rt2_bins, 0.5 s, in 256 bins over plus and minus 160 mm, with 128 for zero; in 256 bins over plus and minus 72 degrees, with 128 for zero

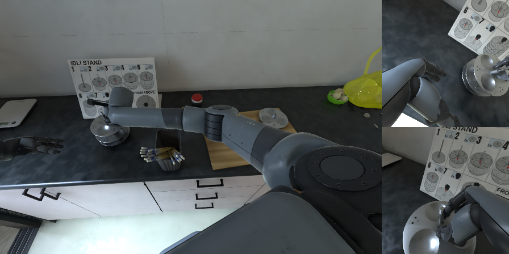R 714 87 125, 2 50 -86, 99 -16 -7, 4, tips 17 30 123, 24 57 125, 6 45 63, -14 43 57. L 624 273 150, -22 -79 -57, -81 -18 56, 96, tips 17 13 122, 29 -106 123, 6 -107 125, -18 -107 121. Camera 118 -34 654, 57 -28 -77, -44 -90 0

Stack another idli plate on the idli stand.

0 128 128 118 128 128 129 255 128 128 128 128 128 128 128 128 128 128 128 128 128 128 128 128 128 128 0 128 128 128 128 128 128 128 128 128 128 128 128
